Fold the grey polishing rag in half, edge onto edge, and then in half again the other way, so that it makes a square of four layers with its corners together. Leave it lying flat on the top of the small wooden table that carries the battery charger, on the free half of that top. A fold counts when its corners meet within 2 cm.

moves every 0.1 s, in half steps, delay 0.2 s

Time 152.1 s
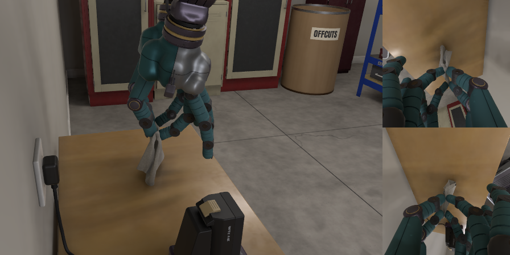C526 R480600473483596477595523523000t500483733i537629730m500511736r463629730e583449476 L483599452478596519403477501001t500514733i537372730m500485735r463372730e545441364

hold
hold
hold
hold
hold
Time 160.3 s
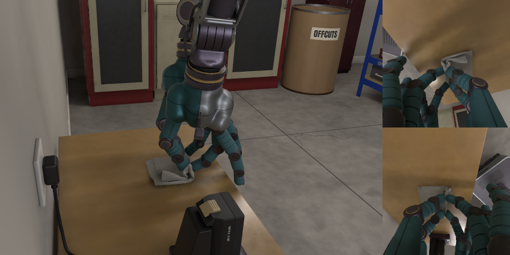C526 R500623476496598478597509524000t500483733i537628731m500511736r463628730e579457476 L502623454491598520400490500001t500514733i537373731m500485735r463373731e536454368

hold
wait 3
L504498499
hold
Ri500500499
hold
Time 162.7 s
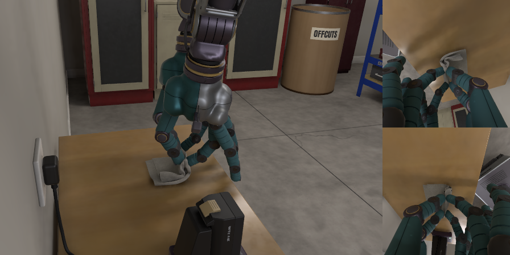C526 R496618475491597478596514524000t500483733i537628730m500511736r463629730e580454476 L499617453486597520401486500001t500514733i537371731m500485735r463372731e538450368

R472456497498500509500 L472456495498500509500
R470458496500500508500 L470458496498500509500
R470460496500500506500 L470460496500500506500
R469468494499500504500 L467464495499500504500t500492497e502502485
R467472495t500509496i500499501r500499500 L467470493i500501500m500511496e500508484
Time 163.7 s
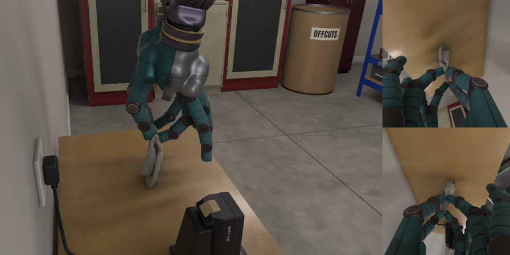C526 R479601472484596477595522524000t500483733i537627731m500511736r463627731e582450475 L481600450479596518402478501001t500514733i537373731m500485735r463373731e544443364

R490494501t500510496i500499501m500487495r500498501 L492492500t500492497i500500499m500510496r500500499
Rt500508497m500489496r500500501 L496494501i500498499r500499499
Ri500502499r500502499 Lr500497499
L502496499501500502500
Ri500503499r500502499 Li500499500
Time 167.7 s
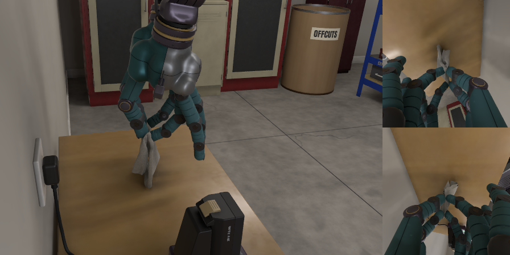C526 R475600472483596477595523524000t500483733i537629730m500511736r463629730e581453474 L478599450478596519403477501001t500514733i537372731m500485735r463372731e544444363

hold
hold
hold
hold
hold
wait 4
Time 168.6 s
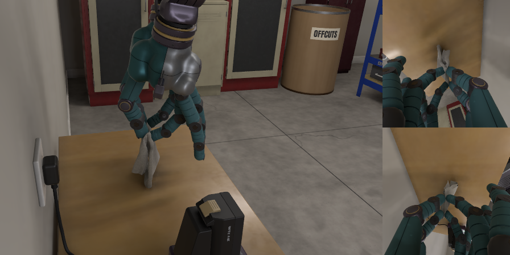C526 R475600472483596477595523524000t500483733i537629730m500511736r463629730e581453474 L478599450478596519403477501001t500514733i537372731m500485735r463372731e544444363

hold
hold
hold
hold
hold
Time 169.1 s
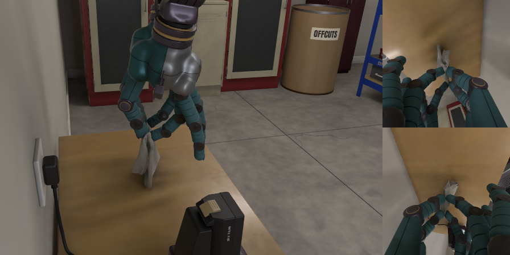C526 R475600472483596477595523524000t500483733i537629730m500511736r463629730e581453474 L478599450478596519403477501001t500514733i537372731m500485735r463372731e544444363

hold
hold
hold
hold
hold
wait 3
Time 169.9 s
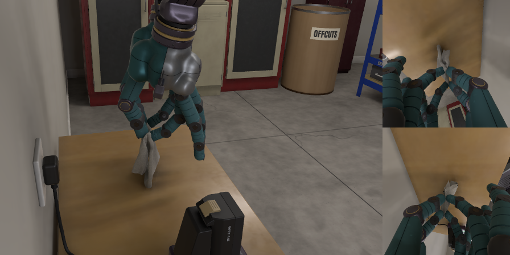C526 R475600472483596477595523524000t500483733i537629730m500511736r463629730e581453474 L478599450478596519403477501001t500514733i537372731m500485735r463372731e544444363

hold
hold
hold
hold
hold
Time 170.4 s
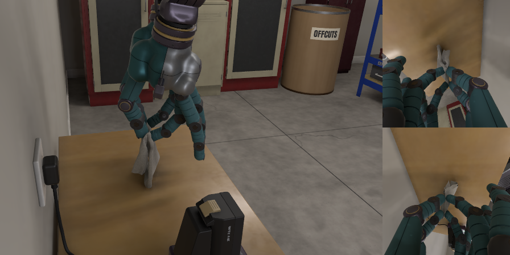C526 R475600472483596477595523524000t500483733i537629730m500511736r463629730e581453474 L478599450478596519403477501001t500514733i537372731m500485735r463372731e544444363

hold
hold
hold
hold
hold
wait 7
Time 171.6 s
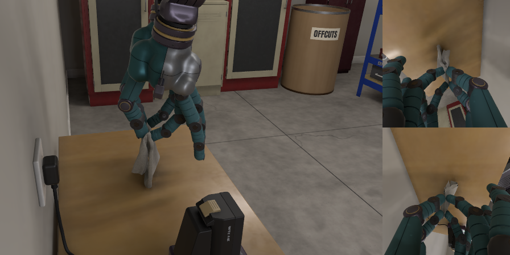C526 R475600472483596477595523524000t500483733i537629730m500511736r463629730e581453474 L478599450478596519403477501001t500514733i537372731m500485735r463372731e544444363

R502498499 L502498501
R502500501 L504502501
R509504502 L511504501
R518506503 L517506501
R528508505 L526506503
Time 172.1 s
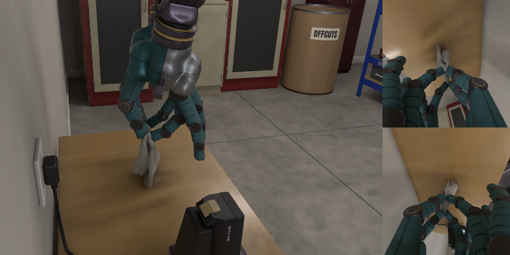C526 R475601472483596477595522524000t500483733i537629730m500511736r463629730e581453474 L478599450478596519403477501001t500514733i537372731m500485735r463372731e543444363

R535508505 L535508505
R537514504 L539514506
R539520506499500498500i500499500r500499500 L541522505499500498500m500511496
R539528506501500496500 L539528506501500496500i500501500r500501500
R537532506500500494500 L537532506500500494500m500510497
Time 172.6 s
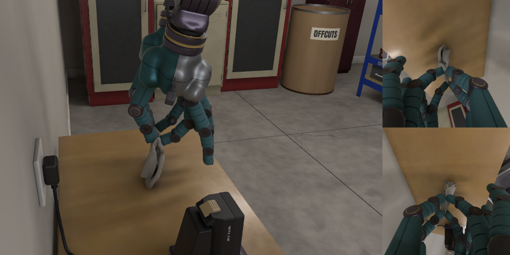C526 R481604472482596477594523524000t500483733i537629730m500511736r463629731e582450476 L484603451478596519403477501001t500514733i537372731m500485735r463372731e544442365

R535536505502500491500t500509496 L535538505500500492500m500511496
R533538505502500491500t500508497 L535540505500500492500m500510496e477540498
R528538505502500491500 L530538502502500491500i500499500r500499500
R524534504501500489500 L523534502502500491500
R518530503502500491500i500501500 L519532503502500491500m500511496
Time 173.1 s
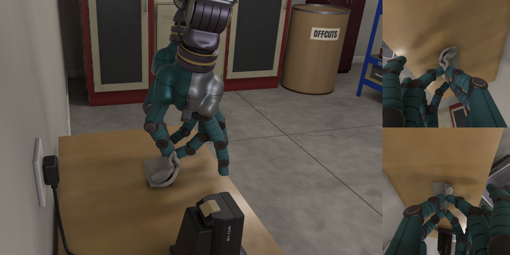C526 R490614473487597478595518524000t500483733i537628731m500511736r463628731e581452476 L493613452483597519402483500001t500514733i537373731m500485735r463373731e540447367

R516528504502500491500t500509496m500488495 L518530503502500491500m500510496
R515524502500500494500t500508497m500489496 L515524502i500501500m500511496r500501500
R511514501501500496500t500509496i500499500m500488495 L511514501501500496500m500510496
R509506502t500508497m500489496 L509506502t500491496i500501500m500511495
Lt500492496m500510496
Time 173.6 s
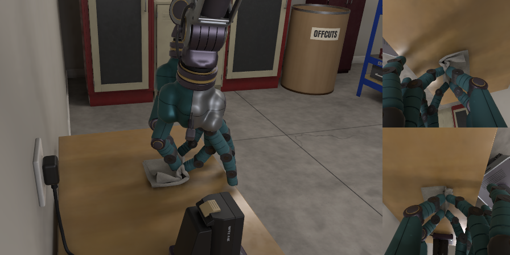C526 R495623474495598478597510524000t500483733i537629730m500511736r463628731e578460474 L498622453490597520401490500001t500514733i537372731m500485735r463372731e536455366

L502496499t500492497i500499500
Ri500501500 Lr500499500
hold
Rr500501500
hold
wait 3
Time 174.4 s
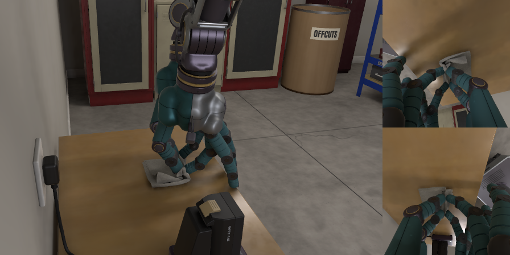C526 R496624474496598479597509524000t500483733i537629730m500511736r463629730e577461474 L498623453491597520400491500001t500514733i537372731m500485735r463372731e536457366

hold
hold
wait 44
R504496501499496504500 L507496502499496504500
R507496502498492507500 L513496503498492507500
R509496504499488511500t500509496i500499500m500488495r500499500 L519496503496488509500m500511496
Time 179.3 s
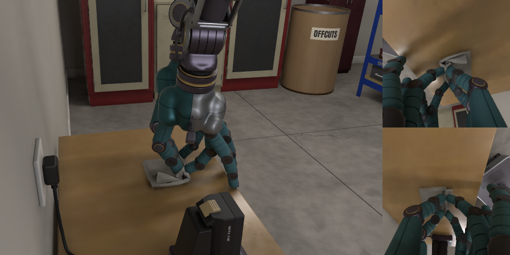C526 R495624474496598479597509524000t500483733i537629730m500511736r463629730e577461474 L498623453491597520400491500000t500514733i537372731m500485735r463372731e536457366

R507496504497484513500t500510496i500498501m500487494r500498501 L524498504497486511500t500491496i500502500m500512495r500502501
R507496502497486511500t500511496i500497501m500485494r500497501 L521500502497486513500t500490496i500503501m500514495
R505496503498490507500t500512495m500484493 L515500502499488511500t500489495m500516494r500503501
Rt500513494i500498501m500482492r500498501 L506496500498494507500t500488495i500504502m500517493
Rt500514494m500480491 L504496499t500487494m500519492
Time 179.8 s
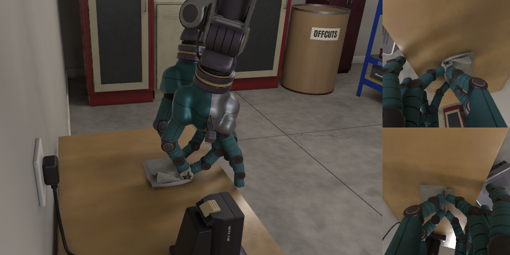C526 R497624474490597476592519535000t500483733i537626731m500511736r463626731e579457480 L502624453481597517402483489000t500514733i537372730m500485735r463373731e537450374

Rt500512495i500499501m500483493r500499501
Rt500509496i500498501m500488495r500498501
Rt500508497i500500499m500489496r500500499
Ri500502499r500502499
Ri500504498r500503498 Lr500501500
R502496501r500503499
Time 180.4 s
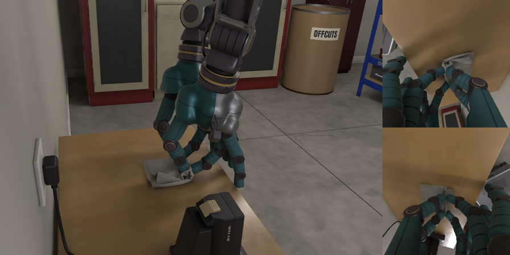C526 R497624474490597476591519536000t500483733i537624732m500511736r463624732e579456481 L502623453479596516403481487000t500514733i537373731m500485735r463375732e537450375

hold
hold
Rt500509496i500499500m500488495r500499500
Rt500510496i500498501m500486494r500498501
Rt500511495m500484493r500498501
Rt500513495i500498501m500483493r500498501
Rt500514494m500481492
Rm500481491
hold
hold
Rr500499500
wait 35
R504496501499498502500 L504498501501500502500
R507496502499498504500 L508498500499498504500
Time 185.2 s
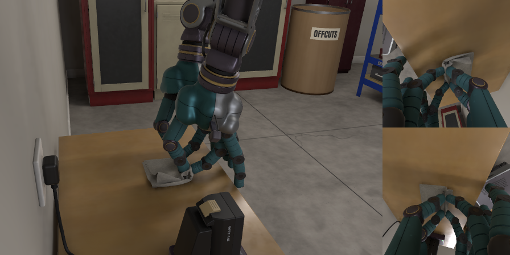C526 R497624474490597476591519536000t500483733i537625732m500511735r463624732e579456481 L502623453479596516403481487000t500513733i537373731m500485735r463376732e537450375

R511498503500498506500 L513498501498496507500
R511498503498496507500 L515498502498496507500
R509496504497496505500 L515498502500498506500
R507496502 L511496503499498504500
R504496501499498502500
